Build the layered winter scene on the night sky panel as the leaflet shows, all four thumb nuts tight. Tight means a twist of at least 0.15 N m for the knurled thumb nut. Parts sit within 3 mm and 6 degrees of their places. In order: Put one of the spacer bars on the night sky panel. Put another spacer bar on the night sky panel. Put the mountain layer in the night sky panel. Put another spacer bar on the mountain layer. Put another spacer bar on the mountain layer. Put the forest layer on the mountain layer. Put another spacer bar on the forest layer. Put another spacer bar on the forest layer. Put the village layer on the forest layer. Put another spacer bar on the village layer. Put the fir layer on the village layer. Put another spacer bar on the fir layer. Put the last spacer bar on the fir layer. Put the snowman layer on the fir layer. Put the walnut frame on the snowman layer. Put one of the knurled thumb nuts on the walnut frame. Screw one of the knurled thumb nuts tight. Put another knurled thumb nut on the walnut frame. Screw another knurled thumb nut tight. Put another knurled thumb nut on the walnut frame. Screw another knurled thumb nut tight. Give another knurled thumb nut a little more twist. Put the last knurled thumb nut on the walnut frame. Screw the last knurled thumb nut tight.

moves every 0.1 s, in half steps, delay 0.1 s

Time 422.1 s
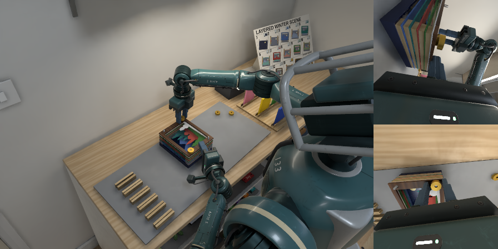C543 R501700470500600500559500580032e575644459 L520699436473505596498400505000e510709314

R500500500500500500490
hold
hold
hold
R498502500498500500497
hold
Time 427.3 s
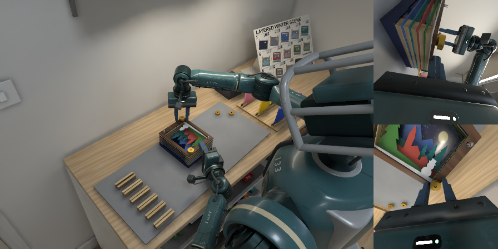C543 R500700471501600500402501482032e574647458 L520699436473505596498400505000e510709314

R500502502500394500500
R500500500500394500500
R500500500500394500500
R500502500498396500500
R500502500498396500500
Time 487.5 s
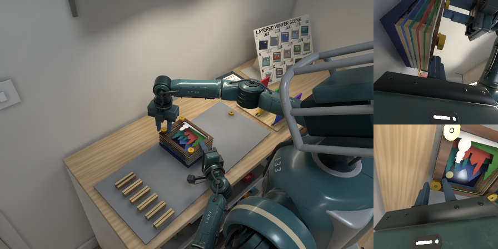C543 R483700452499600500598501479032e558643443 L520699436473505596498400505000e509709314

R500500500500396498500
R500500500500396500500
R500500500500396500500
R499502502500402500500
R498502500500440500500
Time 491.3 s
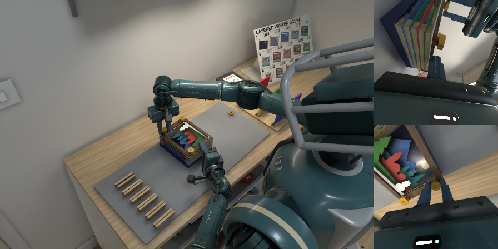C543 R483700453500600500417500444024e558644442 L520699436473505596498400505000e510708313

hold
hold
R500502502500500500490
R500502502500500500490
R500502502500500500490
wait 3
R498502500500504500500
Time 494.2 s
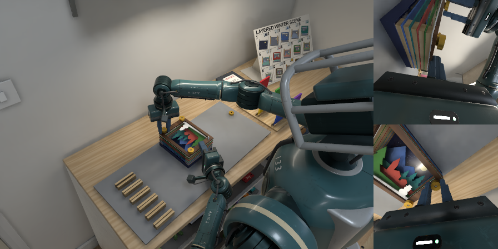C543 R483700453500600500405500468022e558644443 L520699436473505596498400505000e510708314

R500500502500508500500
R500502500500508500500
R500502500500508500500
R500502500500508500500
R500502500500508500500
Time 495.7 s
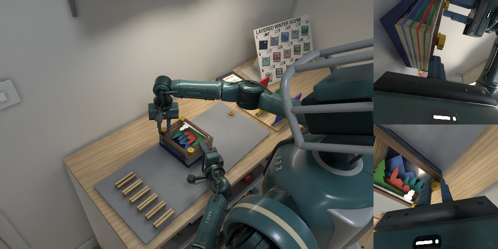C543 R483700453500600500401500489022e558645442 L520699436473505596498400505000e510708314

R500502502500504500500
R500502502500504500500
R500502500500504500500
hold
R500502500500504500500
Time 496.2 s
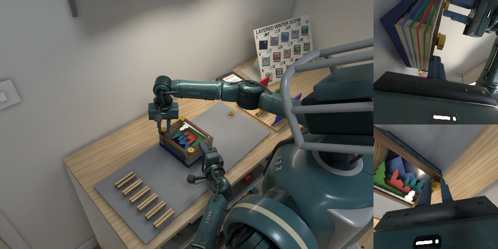C543 R483700453500600500400500492022e558645442 L520699436473505596498400505000e510708314

hold
hold
R500502502500504500500
hold
R500502502500504500500
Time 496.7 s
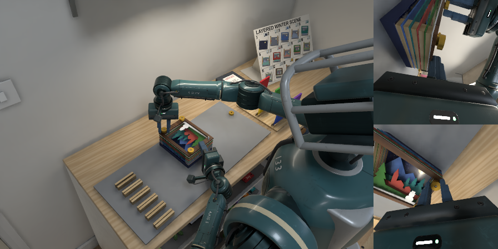C543 R483700453500600501400500495022e558645443 L520699436473505596498400505000e510708314

R500500502500506500500
R500500502500508500500
hold
hold
hold
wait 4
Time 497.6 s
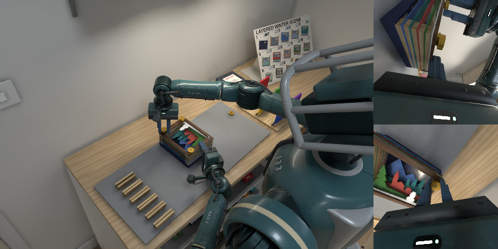C543 R483700453500600501400500499022e558645443 L520699436473505596498400505000e510708314

R500500502500506500500
R500500502500512500500
R500500502500514500500
R500500502500514500500
R500502502500514498500
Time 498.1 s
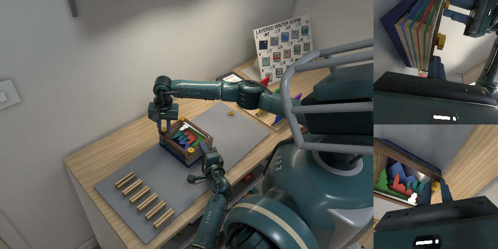C543 R483700453500600501400500506022e558645443 L520699436473505596498400505000e510708313

R500502502500514498500
R500500502500514500500
R500500502500514500500
R500502502500516500500
R500502502500514500500
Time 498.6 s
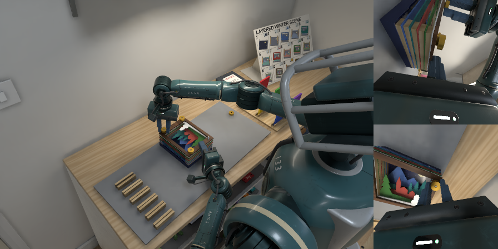C543 R483700453500600500402500518022e558645442 L520699436473505596498400505000e510708313

R500502502500510500500
R500502502500508500500
R500502502500508500500
R500502502500506500500
R500502502500506500500
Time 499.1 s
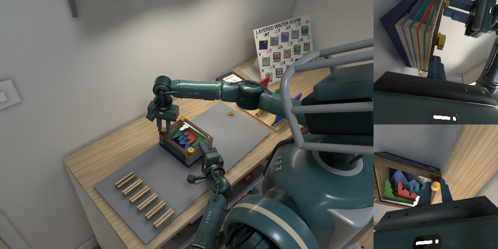C543 R483700453500600500403500525022e558645442 L520699436473505596498400505000e510708313

R500502502500506500500
hold
hold
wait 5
R500502502500508500500
R500500502500512500500
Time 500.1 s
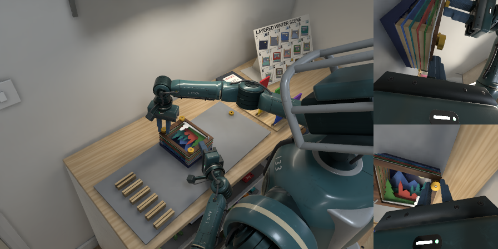C543 R483700453500600500404500528022e558645442 L520699436473505596498400505000e510708314

R500502502500514500500
R500502502500516500500
R500502502500516500500
R500502502500514500500
R500502502500512500500
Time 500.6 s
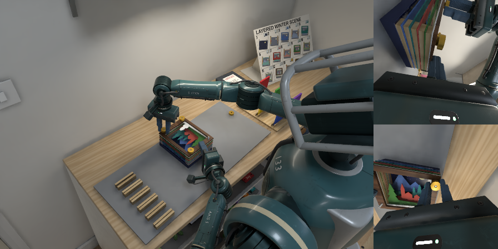C543 R483700453500600500408500539022e558645442 L520699436473505596498400505000e510708314

hold
R500502500500506500500
R500502500500508500500
hold
R500500502500506500500
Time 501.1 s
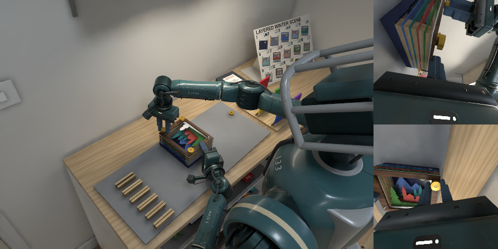C543 R483700453500600500410500544022e558645442 L520699436473505596498400505000e510708313

hold
hold
hold
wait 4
R500500500500502500514
hold
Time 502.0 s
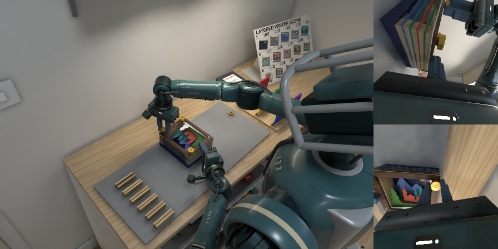C543 R483700453500600500411500546022e558645442 L520699436473505596498400505000e510708313

hold
hold
hold
R498492500
R500482502
R503472505500496500500
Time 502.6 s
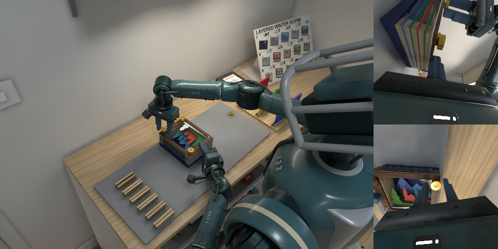C543 R483700453500600501412500547036e558644443 L520699436473505596498400505000e510708313

R509470510500490500500
R517480518500480498500
R523494525500472498500
R525500527498470500500
R528502528498468500500
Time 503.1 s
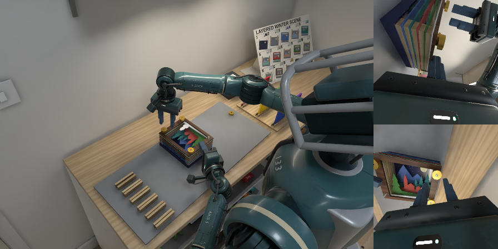C543 R487694457500600501406500534036e561642447 L520699436473505596498400505000e510708313

R528502528500468500500
R527500526500470500500
R528500528500470500500
R526502529500470500500
R526502529500468500500
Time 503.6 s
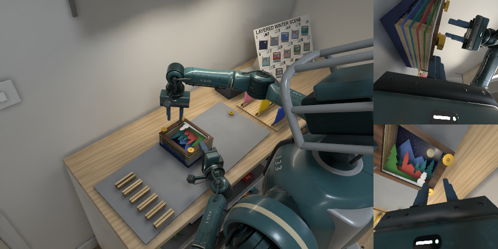C543 R494694464500600500400500505036e569642454 L520699436473505596498400505000e510708313

R525502527500470500500
R521514519500478498500
R514530513500486498500
R506530509500492500500
R501522504
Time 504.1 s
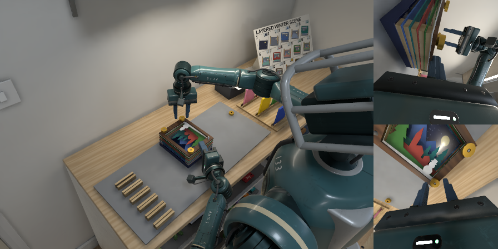C543 R500697470500600500402500481036e575644459 L520699436473505596498400505000e510708313

R498512500
R498508500
R500506500
hold
hold
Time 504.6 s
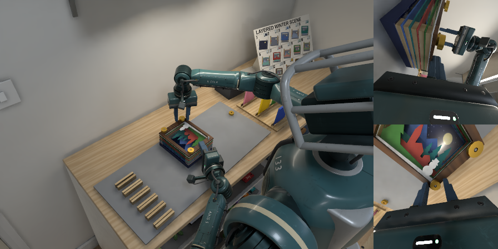C543 R500700471500600500402500480036e575646459 L520699436473505596498400505000e510708313

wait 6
R498500500500500500464
hold
hold
hold
R498502500
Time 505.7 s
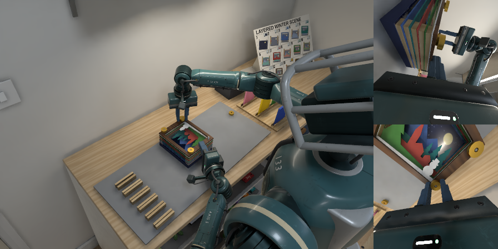C543 R501700471500600500402500480022e575645459 L520699436473505596498400505000e510708313

hold
R498502500500502500500
R498502500500506500500
R498502500500512500500
R498502500500514500500
R498502500500512500500
R498502500500510500500
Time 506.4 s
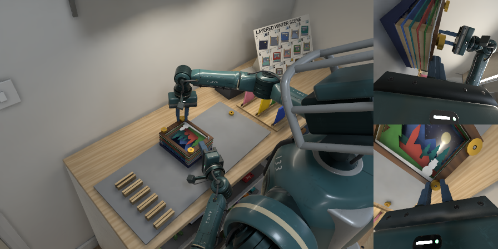C543 R501700471500600500401500486022e575646459 L520699436473505596498400505000e510708313

R498502500500508500500
R498502500500506500500
R498502500500506500500
hold
R498502500500506500500
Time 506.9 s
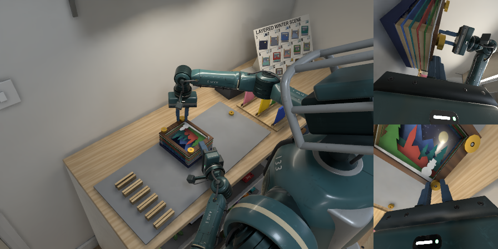C543 R501700471500600500400500492022e575646459 L520699436473505596498400505000e510708313

R498502500500506500500
R498502500500506500500
R498502500500506500500
R498500500500506500500
R498500500500506500500
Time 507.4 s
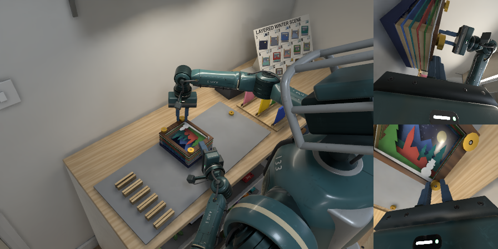C543 R501700471500600500400500496022e575646459 L520699436473505596498400505000e510708313

hold
hold
hold
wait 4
R498500500500508500500
R498500500500512500500
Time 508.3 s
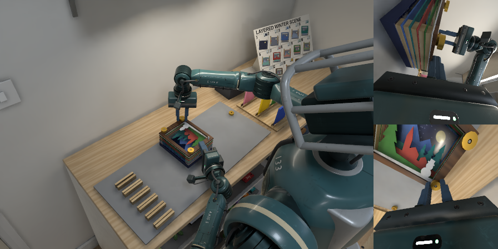C543 R501700471500600501400500499022e575646458 L520699436473505596498400505000e510708313

R498500500500514500500
R498500500500514500500
R498500500500512500500
R498500500500508500500
R498500500500506500500
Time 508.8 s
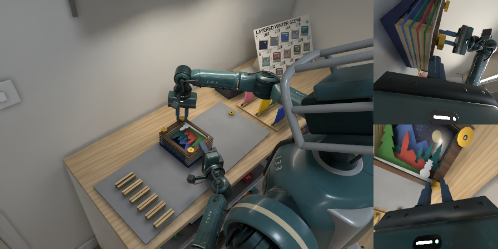C543 R501700471500600501400500509022e575646458 L520699436473505596498400505000e510708313

R498500500500506500500
R498500500500506500500
R498500500500506500500
R498500500500506500500
R498500500500506500500
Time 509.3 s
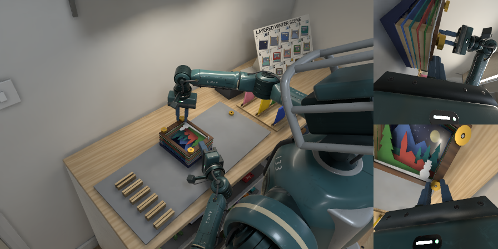C543 R501700471500600501401500513022e575646458 L520699436473505596498400505000e510708313

R498500500500506500500
R498500500500508500500
hold
R498500500500506500500
R498500500500506500500
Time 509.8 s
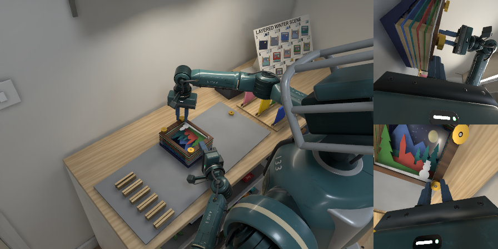C543 R501700471501600501401500517022e575646458 L520699436473505596498400505000e510708313

R498500500498506500500
R498500500498506500500
R498500500500506500500
R498500500500508500500
R498500500500508500500
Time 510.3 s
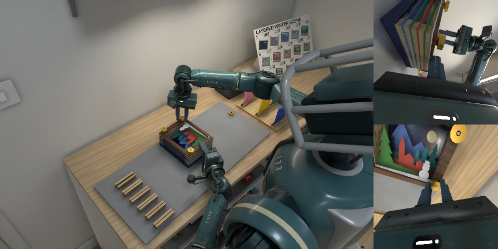C543 R501700471500600500402500521022e575646458 L520699436473505596498400505000e510708313

R498502500500510500500
R498502500500512500500
R498502500500512500500
hold
R498502500500506500500
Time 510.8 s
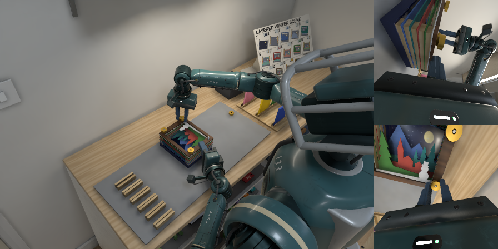C543 R501700471501600500404500528022e575646458 L520699436473505596498400505000e510708313

R498502500500498500500
hold
hold
hold
hold
R498502500500500500500
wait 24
R500502500500500500514
hold
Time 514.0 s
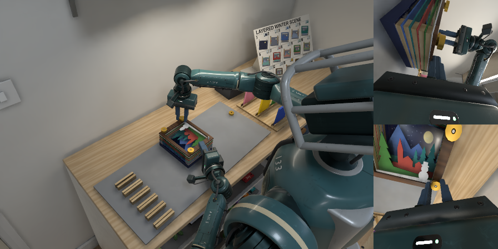C543 R501700471501600500404501529022e575646458 L520699436473505596498400505000e510708313

hold
hold
hold
R499500502
hold
hold
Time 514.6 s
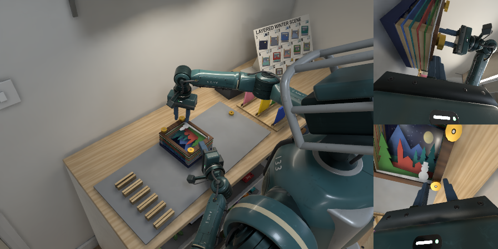C543 R501700471501600500404500529036e575646458 L520699436473505596498400505000e510708313

hold
R500486500
R502470501500498500500
R507458504500494500500
R512458507500486500500
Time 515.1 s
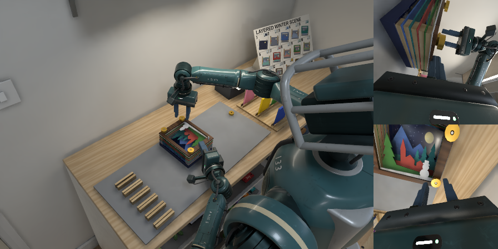C543 R501696471501600500404500527036e575644459 L520699436473505596498400505000e510708313

R520474514500476500500
R527494518500470500500
R529502517500468498500
R531504517500466498500
R531502517498466500500
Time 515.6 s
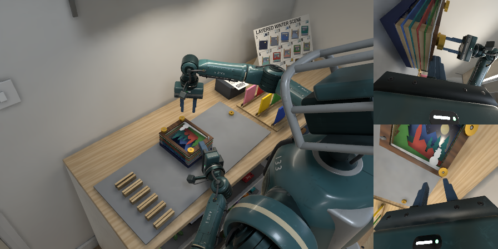C543 R507691475501600501400501502036e581642463 L520699436473505596498400505000e510708313

R532504519498466500504
R530502519500466500500
R530502519500466500500
R531502517500466500497
R531504517500466500500
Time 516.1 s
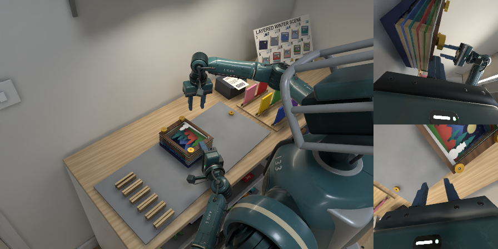C543 R516691480500600500405500470040e590642467 L520699436473505596498400505000e510708313

R531504517500466498500
R531502517500466498500
R532502519500466500500
R532504519500466500500
R529504517500466500500
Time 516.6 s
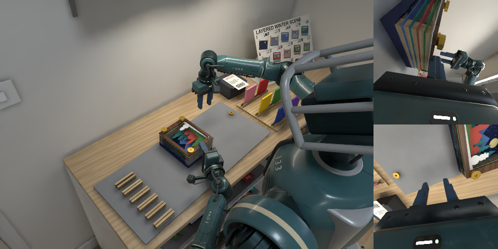C543 R525692484500600501420501440037e598642470 L520699436473505596498400505000e510708313

R529502517500466500504
R532502519500466500500
R531502517500466500500
R531504517500468498500
R531504517500468498500
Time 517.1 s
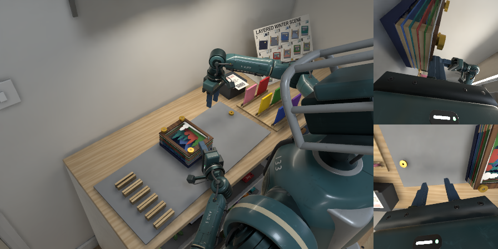C543 R533692489500600501444501417041e606642471 L520699436473505596498400505000e510708313

R531502517500466500500
R532502519500466500503
R532502519500466500500
R531504517500466500497
R529504517500466500500
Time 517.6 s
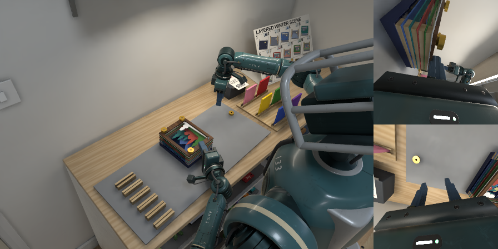C543 R542693493500600501473501404042e614642472 L520699436473505596498400505000e510708313

R531504517500466498500
R531512517500466498500
R529526517500466500500
R530542519500466500500
R532554519500466500500
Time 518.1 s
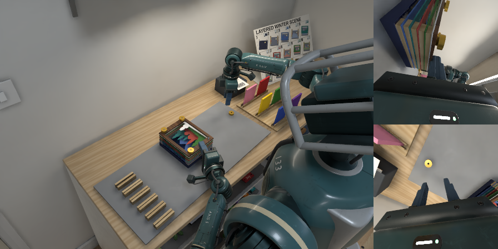C543 R551697498500600501506501400040e621643472 L520699436473505596498400505000e510708313

R529562517500468500500
R526562514500472500500
R519548512500478500500
R513530509500484500500
R507518504500490500500
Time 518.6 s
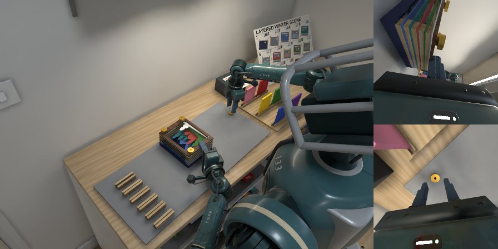C543 R558712502500600501532501405040e626648472 L520699436473505596498400505000e510708313

R505512503
hold
hold
hold
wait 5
R500506500
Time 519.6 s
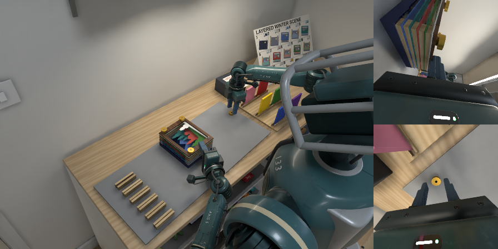C543 R559714502500600501535501406040e627649471 L520699436473505596498400505000e510708313

R500512500498498500500
R500518500
R500522500
R500522500
R500518500
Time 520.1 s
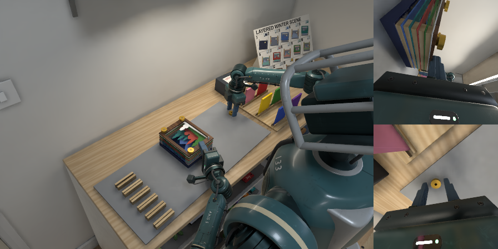C543 R559718502499600500536500407040e626650471 L520699436473505596498400505000e510708313

R500512500
R500506502
R500504502
hold
hold
